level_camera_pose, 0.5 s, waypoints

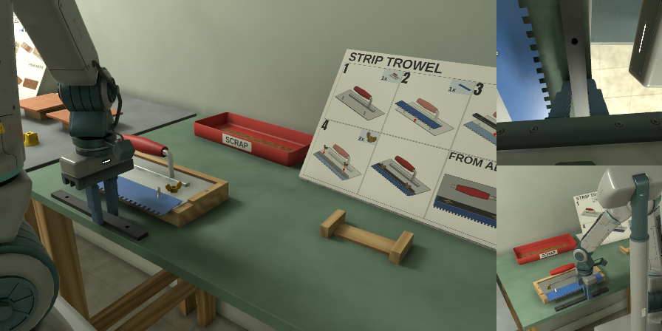R -251 381 655, 0 100 0, -59 0 -81, 21. Base. Camera 396, 1 40 92, 100 -1 0
R437595414500600500441500419021 B500500500

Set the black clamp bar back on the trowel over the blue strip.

R438588414500600500441500419011
